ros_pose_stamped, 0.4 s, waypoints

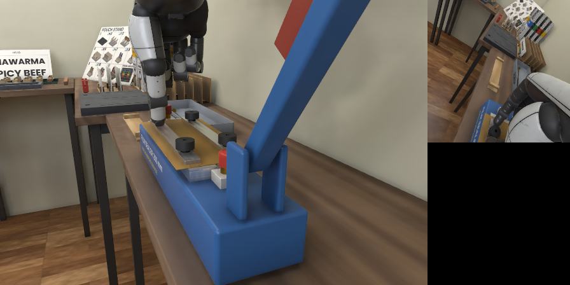R 519 -26 103, 0 0 -100, 19 98 0, 11, tips 22 43 176, 22 88 178, 9 61 105, -14 57 94, -30 55 85. Base. Camera 411 -507 205, 37 88 -31, 92 -39 0
pose: {position: {x: 0.5189, y: -0.0256, z: 0.1027}, orientation: {x: 0.095, y: 0.995, z: -0.001, w: 0.000}}
gripper: {position: 0.0107}
thumb: {thumb_x: 0.0216, thumb_y: 0.0429, thumb_z: 0.1763}
index: {index_x: 0.0219, index_y: 0.0884, index_z: 0.1783}
middle: {middle_x: 0.0090, middle_y: 0.0615, middle_z: 0.1053}
ring: {ring_x: -0.0141, ring_y: 0.0571, ring_z: 0.0939}
little: {little_x: -0.0300, little_y: 0.0553, little_z: 0.0849}
base: {forward: 0.0000, left: 0.0000, turn_left: 0.000}

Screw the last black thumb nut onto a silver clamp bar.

pose: {position: {x: 0.5190, y: -0.0258, z: 0.1026}, orientation: {x: 0.095, y: 0.995, z: -0.001, w: 0.000}}
gripper: {position: 0.0044}
thumb: {thumb_x: 0.0212, thumb_y: 0.0471, thumb_z: 0.1763}
index: {index_x: 0.0221, index_y: 0.0859, index_z: 0.1776}
middle: {middle_x: 0.0089, middle_y: 0.0616, middle_z: 0.1055}
ring: {ring_x: -0.0139, ring_y: 0.0572, ring_z: 0.0931}
little: {little_x: -0.0297, little_y: 0.0552, little_z: 0.0848}
